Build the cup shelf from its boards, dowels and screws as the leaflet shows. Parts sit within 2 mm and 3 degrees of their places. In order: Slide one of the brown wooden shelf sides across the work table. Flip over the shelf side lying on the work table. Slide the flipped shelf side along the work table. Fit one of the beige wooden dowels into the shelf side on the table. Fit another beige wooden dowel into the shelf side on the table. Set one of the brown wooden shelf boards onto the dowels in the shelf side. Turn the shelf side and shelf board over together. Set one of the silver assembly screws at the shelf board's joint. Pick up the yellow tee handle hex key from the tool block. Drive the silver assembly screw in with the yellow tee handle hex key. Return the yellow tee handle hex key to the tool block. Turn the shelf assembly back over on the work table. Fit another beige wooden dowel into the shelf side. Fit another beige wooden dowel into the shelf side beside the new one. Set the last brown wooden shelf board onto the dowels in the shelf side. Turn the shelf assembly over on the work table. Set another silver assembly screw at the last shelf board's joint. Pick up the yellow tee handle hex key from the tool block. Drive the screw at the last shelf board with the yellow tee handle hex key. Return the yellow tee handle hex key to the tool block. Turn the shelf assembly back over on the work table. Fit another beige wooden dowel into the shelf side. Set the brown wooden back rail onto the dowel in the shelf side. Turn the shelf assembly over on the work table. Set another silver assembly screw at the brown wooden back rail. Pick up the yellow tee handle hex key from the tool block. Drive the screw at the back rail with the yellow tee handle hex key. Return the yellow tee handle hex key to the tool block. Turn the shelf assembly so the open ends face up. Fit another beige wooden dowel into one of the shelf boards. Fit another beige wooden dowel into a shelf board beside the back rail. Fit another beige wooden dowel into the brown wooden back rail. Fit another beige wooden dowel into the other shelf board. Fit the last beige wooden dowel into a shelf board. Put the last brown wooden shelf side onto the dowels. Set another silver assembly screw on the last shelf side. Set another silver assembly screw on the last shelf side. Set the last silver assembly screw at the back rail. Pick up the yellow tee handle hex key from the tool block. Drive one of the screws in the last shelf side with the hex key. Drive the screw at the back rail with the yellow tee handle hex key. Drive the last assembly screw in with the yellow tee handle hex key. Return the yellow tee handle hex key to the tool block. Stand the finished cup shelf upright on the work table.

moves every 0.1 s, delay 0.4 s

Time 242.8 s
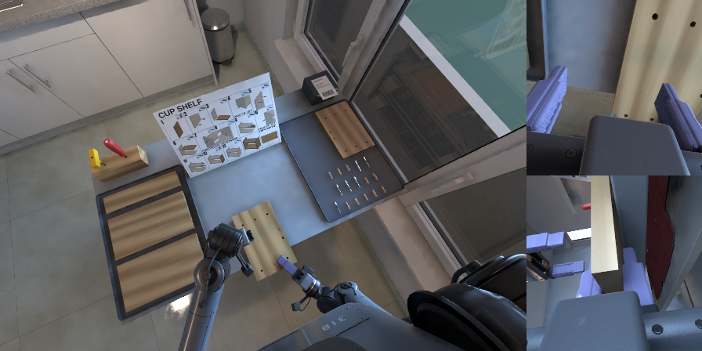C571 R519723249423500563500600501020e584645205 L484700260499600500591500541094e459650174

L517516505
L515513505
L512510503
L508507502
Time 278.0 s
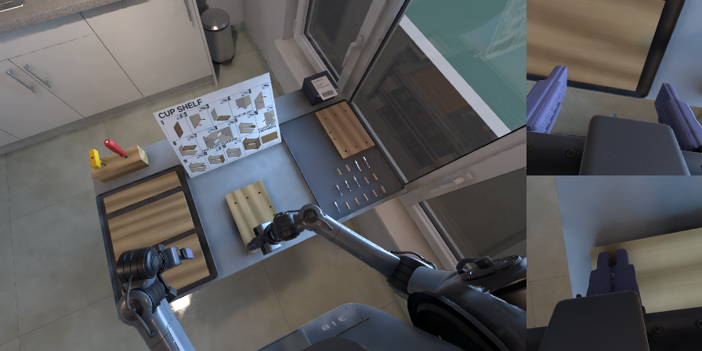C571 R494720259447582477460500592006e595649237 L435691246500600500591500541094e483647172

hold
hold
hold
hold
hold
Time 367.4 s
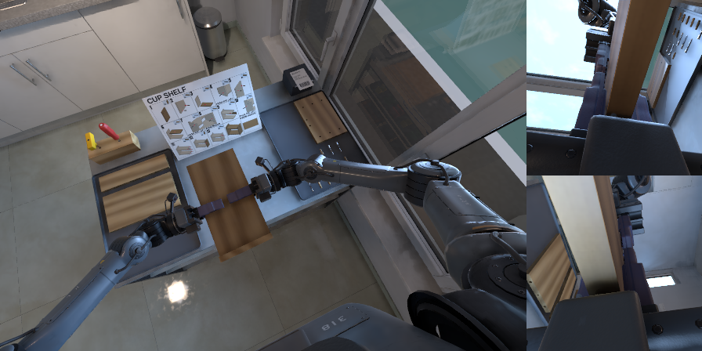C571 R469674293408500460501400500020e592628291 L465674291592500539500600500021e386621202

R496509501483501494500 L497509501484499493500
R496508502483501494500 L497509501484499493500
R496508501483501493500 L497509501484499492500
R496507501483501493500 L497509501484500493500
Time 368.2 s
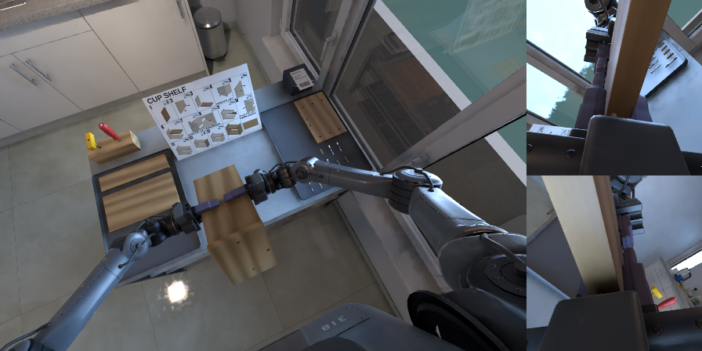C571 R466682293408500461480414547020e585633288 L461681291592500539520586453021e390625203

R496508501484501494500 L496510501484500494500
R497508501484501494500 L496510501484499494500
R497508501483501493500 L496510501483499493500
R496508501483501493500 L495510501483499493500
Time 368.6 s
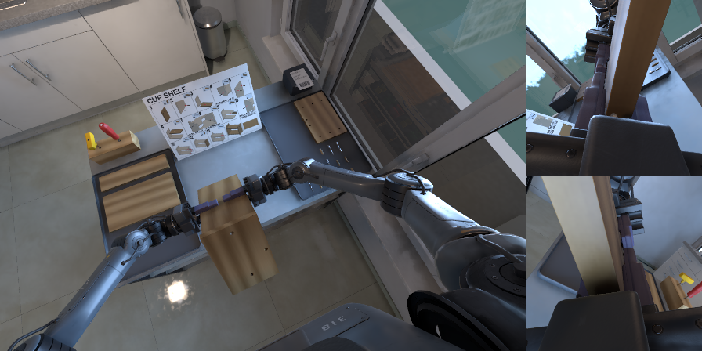C571 R464686293408500461472430566020e581635286 L460685291592499539528570434021e392628204

R496508501484501494500 L496510501484499494500
R496508501484501494500 L496510501484499494500
R496508501483501493500 L496510501483500493500
R497508501483501493500 L496509501483500494500
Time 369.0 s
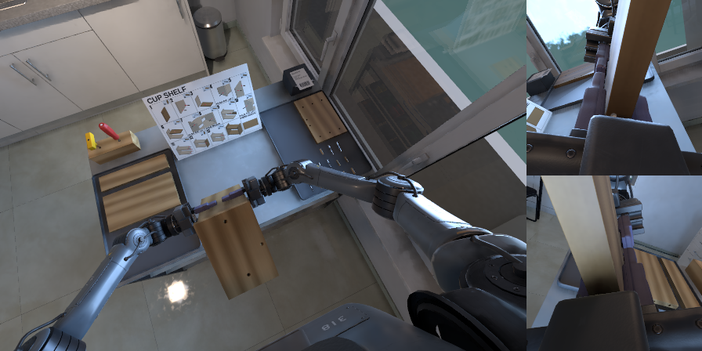C571 R463690294408500461466452581020e576637285 L458690292592499538534548419021e395629207

R497508501485501494500 L497508501485499495500
R498507501488500495500 L497507501488499495500
R498505502491501496500 L497505501491499496500
R499502502494501497500 L498503501494500498500
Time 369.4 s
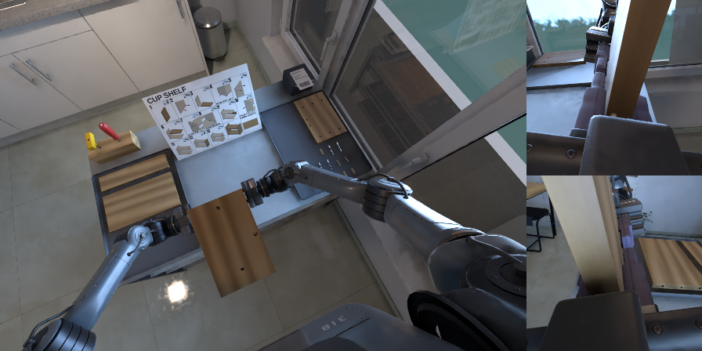C571 R461695294408500461462477590020e570638284 L457694292592499538538523410021e398631211

L499502500497500499500
hold
R500499501 L499500500
hold
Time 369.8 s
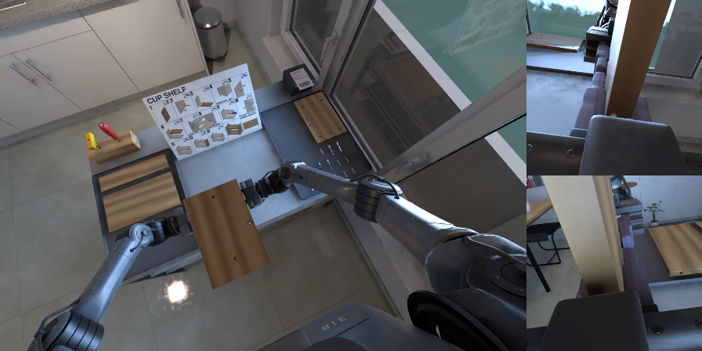C571 R460698294408500461461497592020e565639284 L456697292592499539539503408021e401632213

B501500500
B508499500
B522497500
B536495500
B547493501
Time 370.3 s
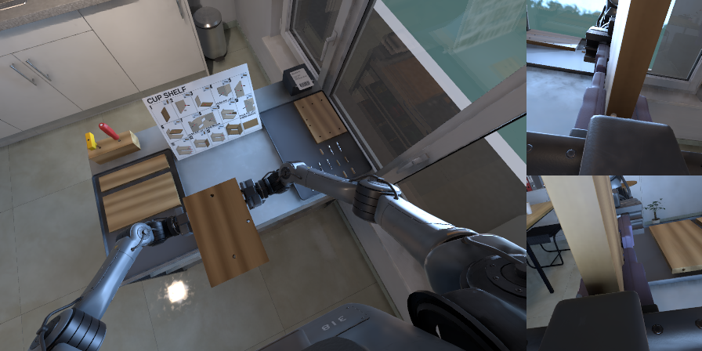C571 R460698294408500461461499592020e565639284 L455698292592499539539501408021e401632214

B554492501
B555492500
B550493500
B541494500
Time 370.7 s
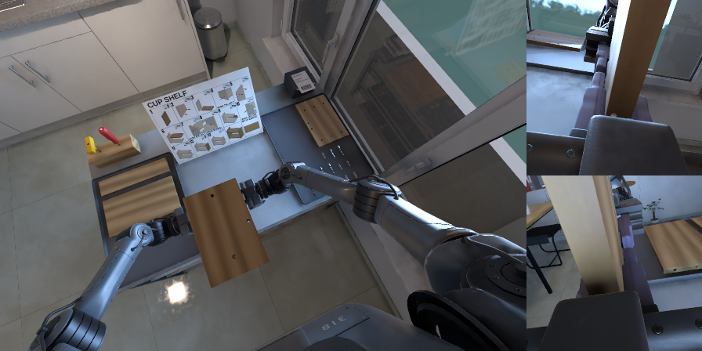C571 R466696292408500460460499592020e571637284 L462696290592499540540501408021e408630212

B529496500
B513498500
hold
hold
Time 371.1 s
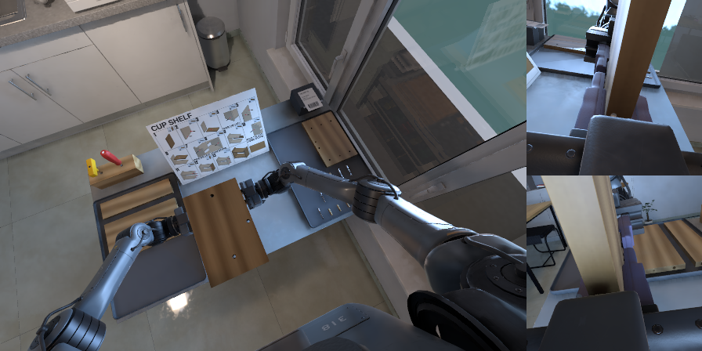C571 R466692289408500460460499592020e572633280 L462691287592499539539501408021e409626208

hold
hold
hold
hold
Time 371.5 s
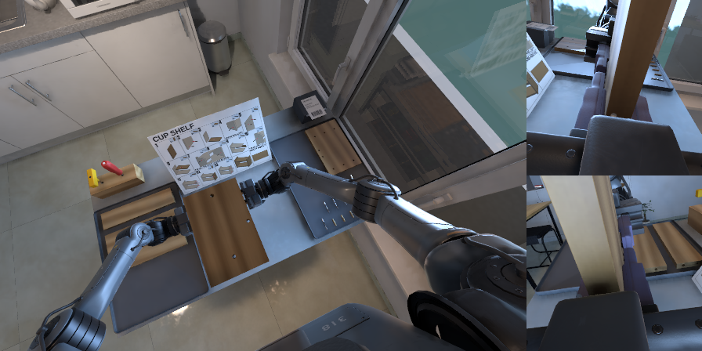C571 R465695291408500460460499592020e570636282 L460694289592499539539501408021e407629211

R500501500 L500501500500500500500
R500503501 L499503501
R500505501 L499506501499500499500
R501508501 L499508500
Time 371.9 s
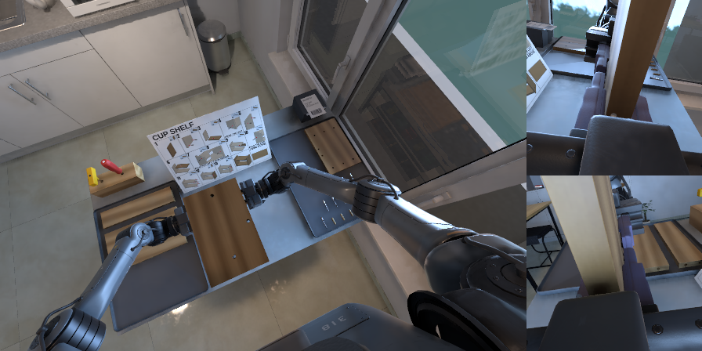C571 R465695291408500460460499592020e570636283 L460694289592499539539501408021e407629211

R501508501 L500508500
R500507501498500499500 L499507500
R500504501 L499504500
R500503501 L500502500499500499500
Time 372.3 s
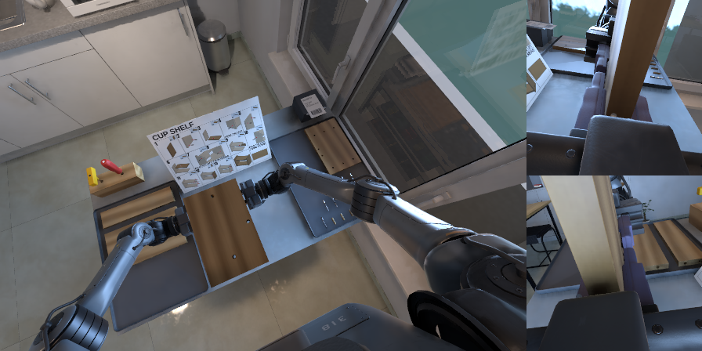C571 R464697291408500461461499592020e568636283 L460696289592499539539501408021e408629213

R500502501 L500502500
R500501501 L500502501
R500501501
hold
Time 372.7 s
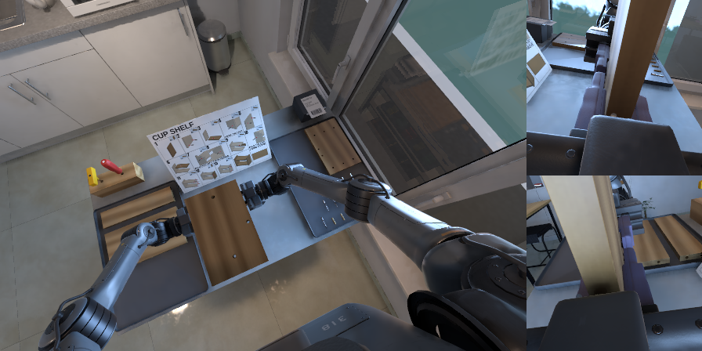C571 R465700291408500460460500592020e564635283 L460699289592498539539500408021e411630216

R500501500 L500501500
hold
hold
hold
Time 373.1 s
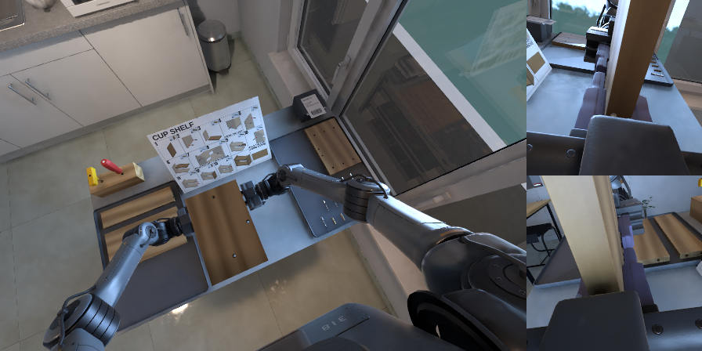C571 R465701291408501461461500592020e563635283 L460700290592498539539499408021e412630217

R500499500
hold
hold
hold
R500499500500501500500
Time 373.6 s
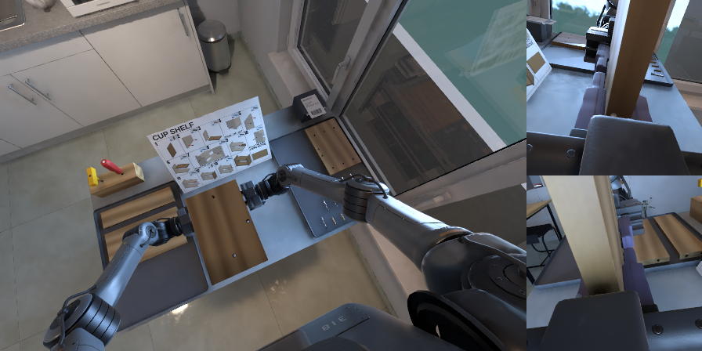C571 R464701291408501461461500592020e563635283 L460700290592498539539499408021e412630217

hold
hold
R500499501499500500500
R500500501500499500522
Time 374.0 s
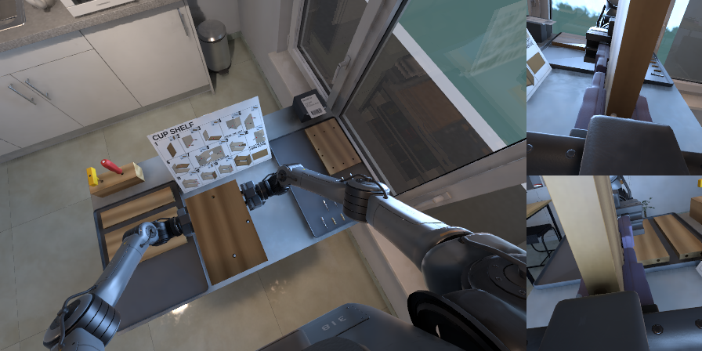C571 R465701291408500461461500592020e563635283 L460700290592498539539500408021e412630217

hold
R500500500
hold
hold
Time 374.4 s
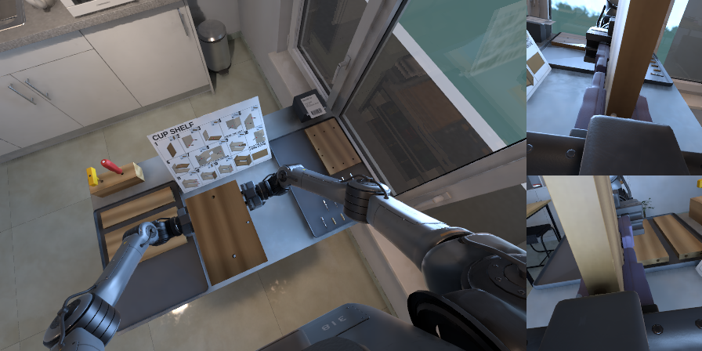C571 R465701291408500461461500592020e563635283 L460700289592498539539500408021e412630217

hold
hold
hold
R501500500
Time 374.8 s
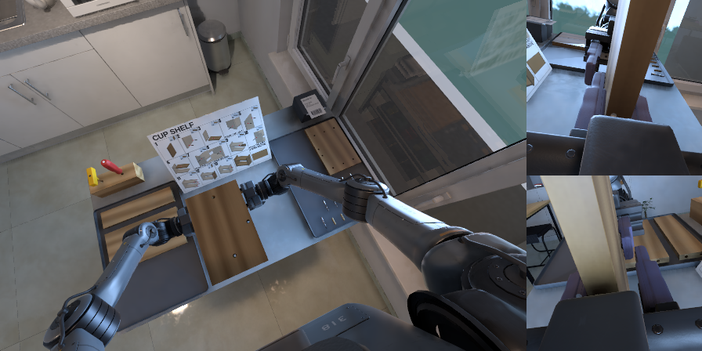C571 R464701291408500460460500592042e563635283 L460700290592498539539500408021e412630217

R506501502
R513501504500500499500
R523500509
R532498513
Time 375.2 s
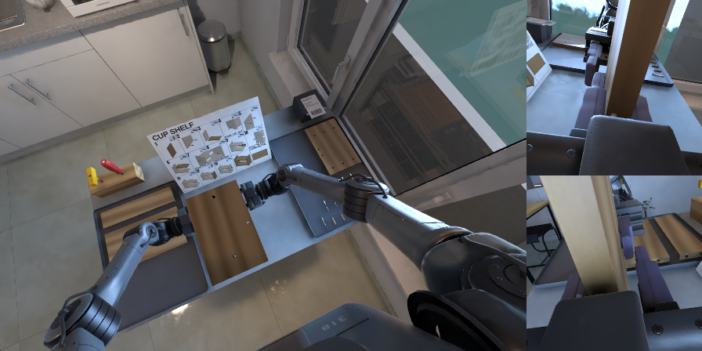C571 R465701291408500460460500592042e563635283 L460700290592498539539500408021e412630217

R536497516
R537497517499501499484
R536497514498502496500
R535499510497504493500
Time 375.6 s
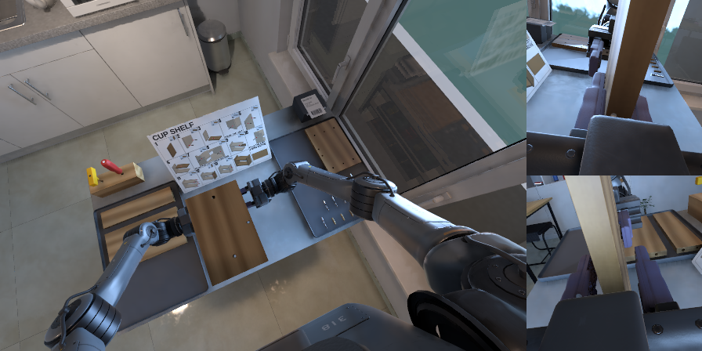C571 R472701294408501460460500592042e567635284 L460700290592497539539500408021e412630217

R531501507496505490500
R528502505495506488500
R528501504494507487500
R530501504494508486500
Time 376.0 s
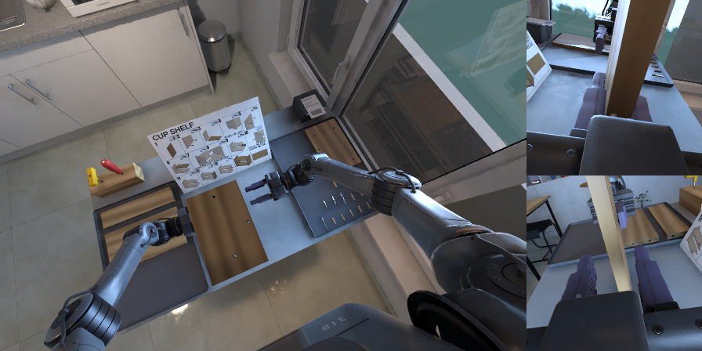C571 R489700301407505463463504593042e580632286 L460700290592497539539500408021e412630217

R530501505495508486500
R530502506495507486500
R530502505494507486500
R531501505494508486500
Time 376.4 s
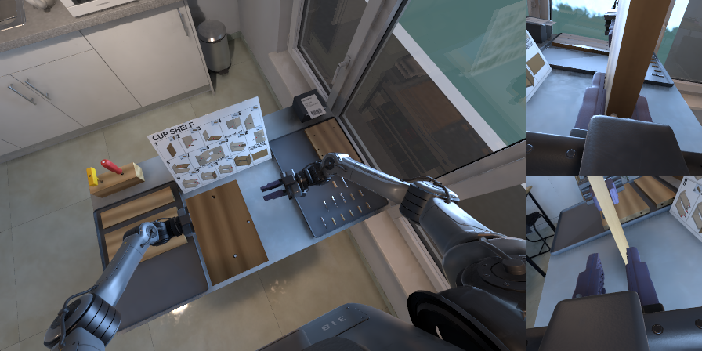C571 R502700303406520471474518595026e598632280 L460700290592497539539500408021e412630217

R531501504495508486500
R531502504495507486500
R530504503494507486500
R526506502495507487500
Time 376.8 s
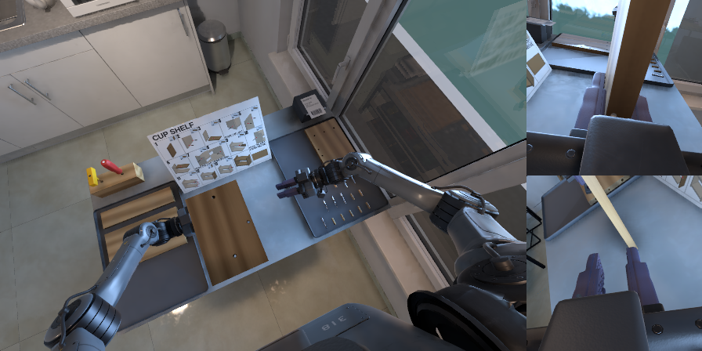C571 R515701306410539479491530595026e613628273 L460700290592497539539500408021e412630217

R515504500497504493500
R504501500499501498500
hold
hold
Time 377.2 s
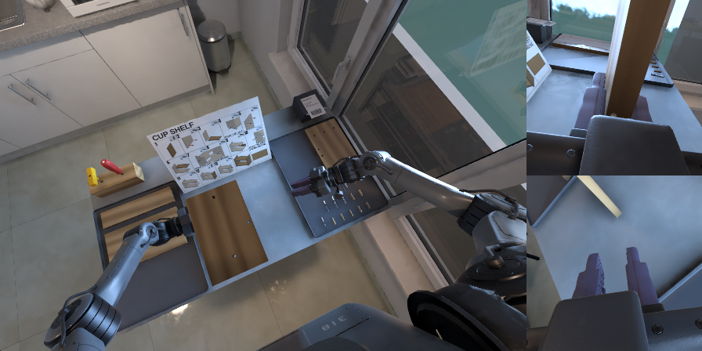C571 R529702307419556486509537592026e623621269 L460700290592497539539500408021e412630217

hold
hold
R499500500
R498500501
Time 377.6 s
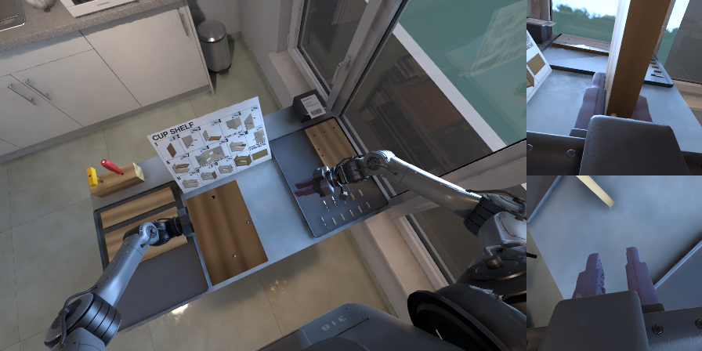C571 R532703308421559487513538591026e626619268 L460700290592497539539500408021e412630217

hold
hold
hold
hold
R510505500497504494500
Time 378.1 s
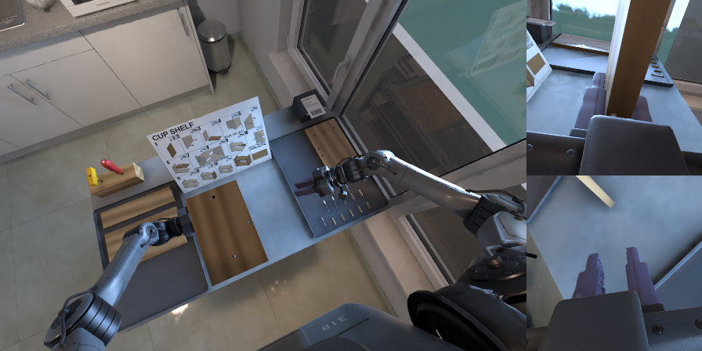C571 R531703308421559487513538591026e625620268 L460700290592497539539500408021e412630217

R520510500495507487500
R523512500495508485500
R522512501495508486500
R523512500494507486500
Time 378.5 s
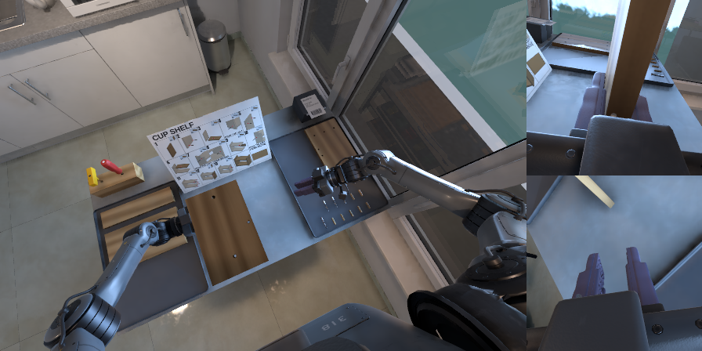C571 R531703308421559486513538591026e625620268 L460700290592497539539500408021e412630217

R523511500494507485500
R523510501494508485500
R523511500494508485500
R524511500494508485500
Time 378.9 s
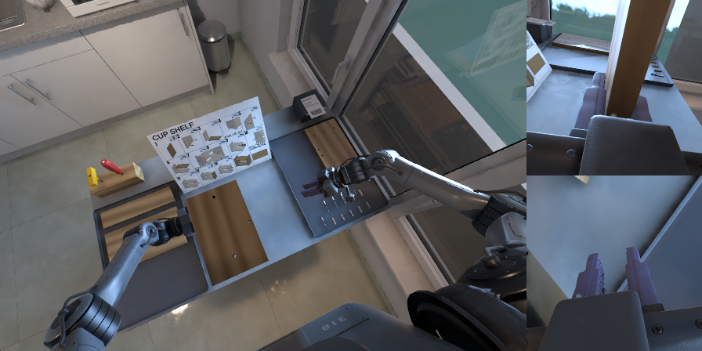C571 R540708308433573490532541586026e628617267 L460700290592497539539500408021e412630217

R523511499494508485500
R523510499495507485500
R522510500495507486500
R522510500494507486500
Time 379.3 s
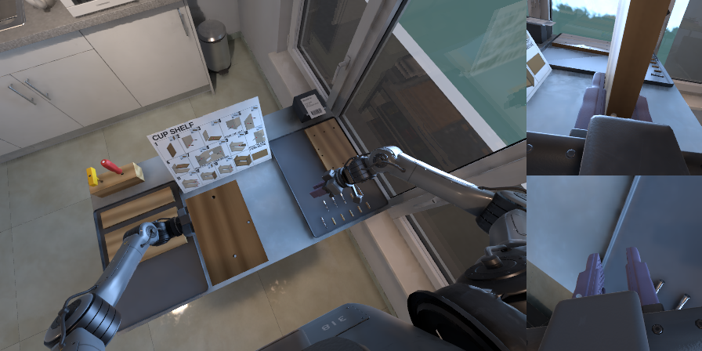C571 R551713308450586489550539577026e629615269 L460700290592497539539500408021e412630217

R522510499494507486500
R523510499495507486500
R524510499495507486500
R524511500494508486500
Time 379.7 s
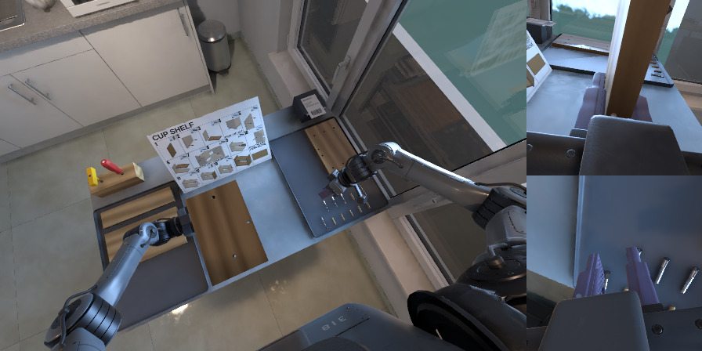C571 R561717308469594487567532567026e627616271 L460700290592498539539500408021e412630217

R524513500494508485500
R522516502494508485500
R520518503494507486500
R516518504495506488500
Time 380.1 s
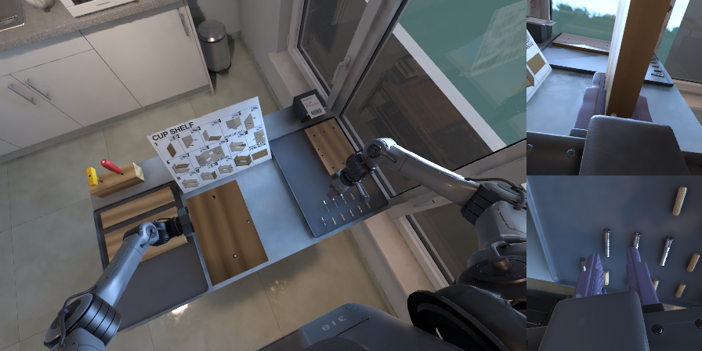C571 R572722308488597481580521557026e623618274 L460700290592497539539500408021e412630217

R513517503497504491500
R508514501499502495500
R503510500499501497500
R500507500
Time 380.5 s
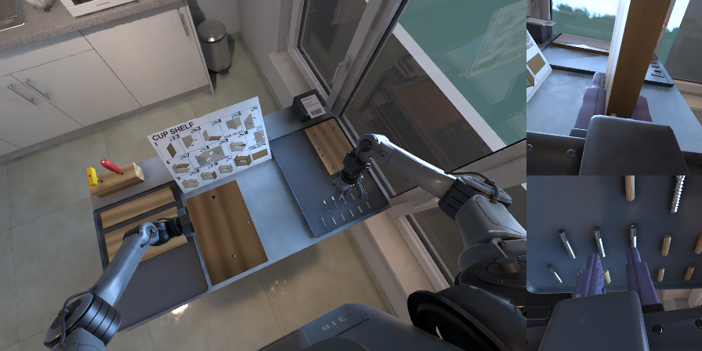C571 R582729309506596472589507545026e614622280 L460700290592498539539500408021e412630217

R499504500
R500502500
hold
hold
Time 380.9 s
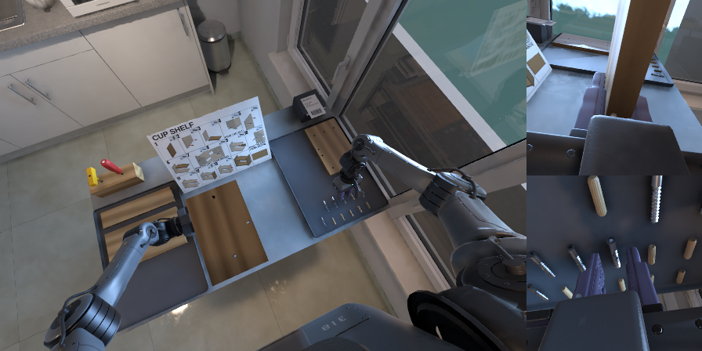C571 R586735310514594468591500540026e606625283 L460700290592498539539500408021e412630217

hold
R500500499
R501501498
R501502498
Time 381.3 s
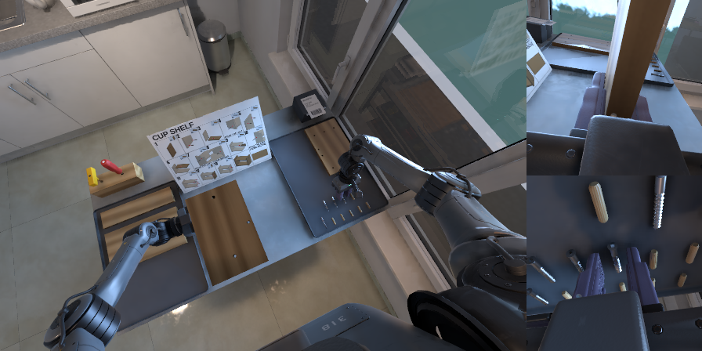C571 R585736310514594468591500541026e605626283 L460700290592497539539500408021e412630217

R501503498
hold
R500502498
hold
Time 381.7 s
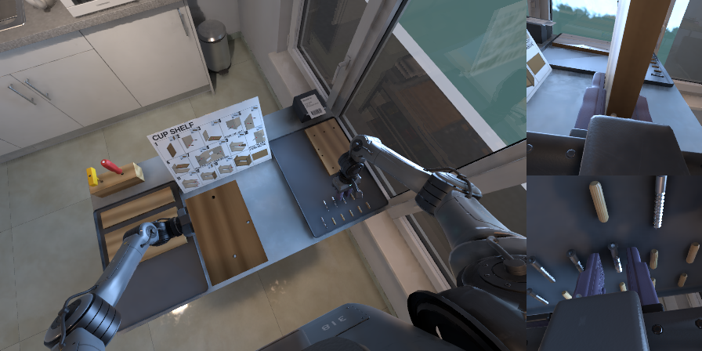C571 R586736310514594468591500541026e605626283 L460700290592498539539500408021e412630217

R500501499
R500501500
R500502500
hold
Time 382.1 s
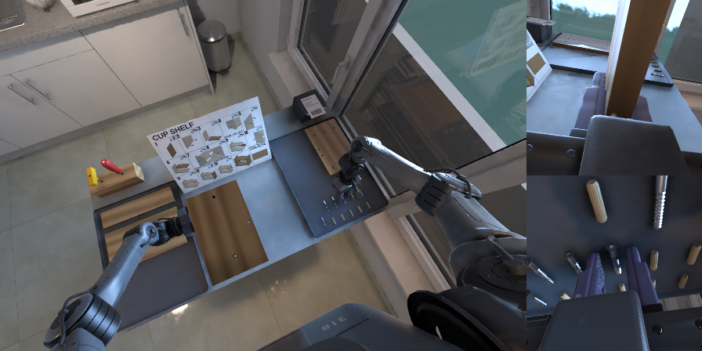C571 R586737309514594468591500541026e605626282 L460700290592497539539500408021e412630217

R500500500 L500499500500500500500
R499500500
hold
hold
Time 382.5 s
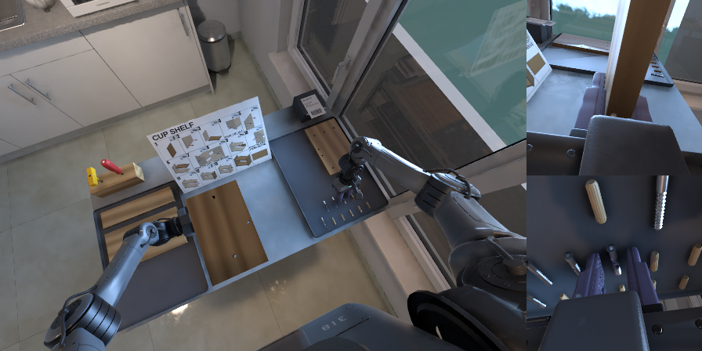C571 R586738309514594468591500541026e605626282 L460700290592497539539500408021e412630217

hold
R500500500
R500500500500500500494
hold
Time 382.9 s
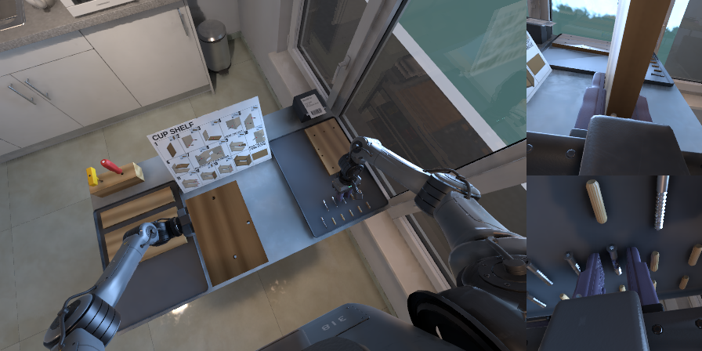C571 R586738309514594468591500541026e605626282 L460700289592497539539501408021e412630217

hold
hold
R499500500500500500494
hold
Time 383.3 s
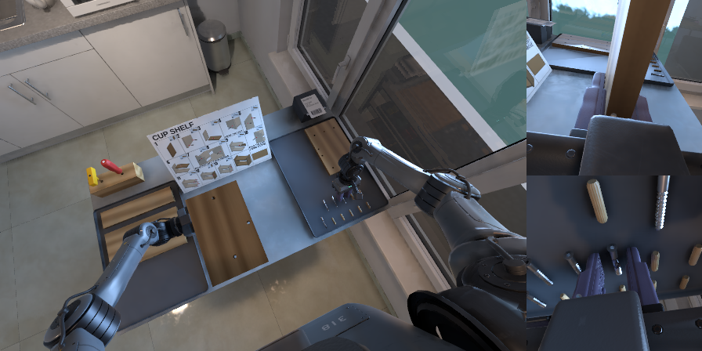C571 R586738309514594468591500541026e605626282 L460700289592497539539501408021e412630217

R500500500500500501495
hold
R500500501501500500497
hold
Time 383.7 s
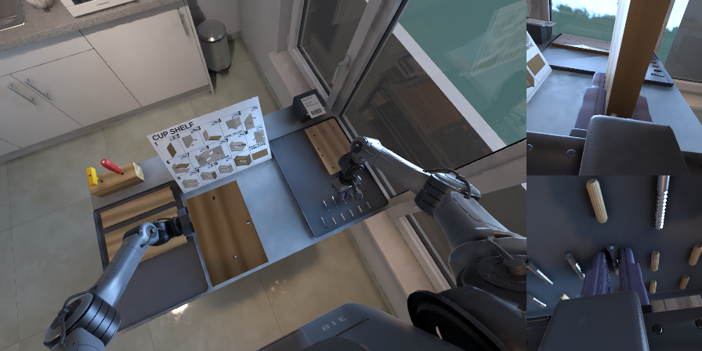C571 R586738309514594468591500541015e605626282 L460700289592497539539501408021e412630217

R500500500500500500497
hold
R500500501
R500500501500500500504
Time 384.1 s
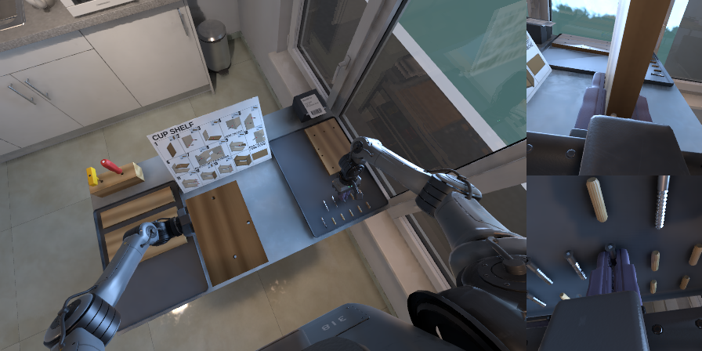C571 R586738309514594469591500541006e606626282 L460700289592497539539501408021e412630217

hold
hold
hold
hold
hold
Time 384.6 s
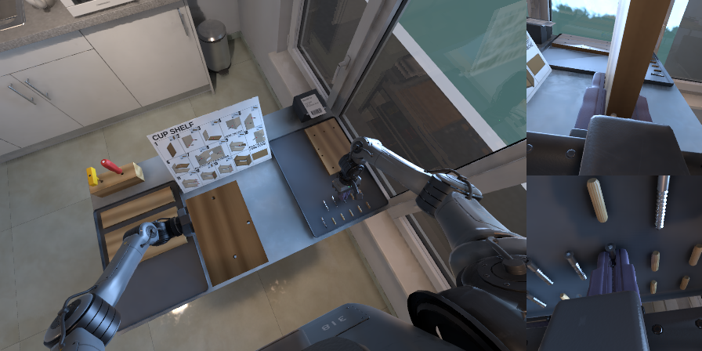C571 R586738309514594469591500541005e606626282 L460700289592497539539501408021e412630217

hold
R500500501
hold
L500500501498499499500
hold
L500500500499500500500
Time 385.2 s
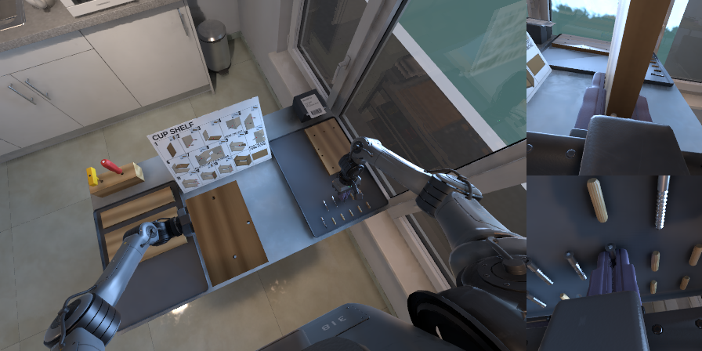C571 R586738309514594469591500541006e606626282 L460700289592497539539501408021e412630217

hold
hold
R500498501
R500494501
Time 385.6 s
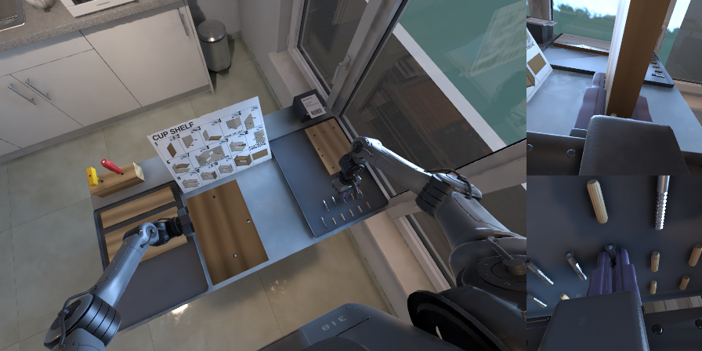C571 R586738309514594469591500541006e606626282 L460700290592497540540500408021e412630217

R499488501
R498483500500499501500
R495481501501497504500
R490481501503495507500
